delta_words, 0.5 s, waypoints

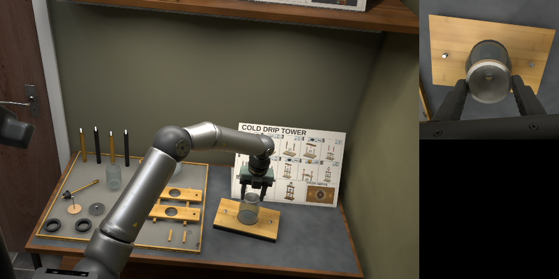R 235 994 1046, -1 100 0, 100 1 -4, 57. Base. Camera 1910, 5 59 81, 100 -8 0

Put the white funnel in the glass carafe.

R down 1 tipaway 0 open 19 B500500500
